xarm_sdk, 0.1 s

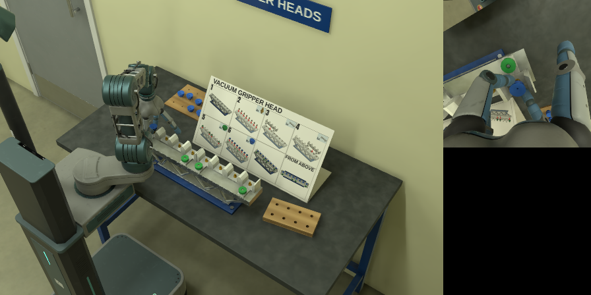R 379 -2 151, 0 0 -100, 93 37 0, 22, tips 0 -19 156, 105 0 153, 0 22 156, -105 0 153. Base. Camera -648 -1170 1579, 55 44 -71, 60 -80 -3
arm.set_servo_cartesian([379.2, -1.6, 150.7, 180.0, 0.1, 111.5])
arm.set_gripper_position(119)
arm.move_thumb(0.0, -19.2, 156.3)
arm.move_index(105.2, 0.0, 152.5)
arm.move_middle(0.0, 22.3, 156.5)
arm.move_ring(-105.1, 0.0, 152.6)
base.move(0.0, 0.0, 0.0)

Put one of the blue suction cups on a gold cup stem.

arm.set_servo_cartesian([379.2, -1.6, 147.6, 179.9, 0.1, 111.6])
arm.set_gripper_position(42)
arm.move_thumb(0.0, -2.8, 147.6)
arm.move_index(105.1, 0.0, 152.6)
arm.move_middle(0.0, -6.5, 139.5)
arm.move_ring(-105.0, 0.0, 152.7)
base.move(0.1, 0.0, 0.0)
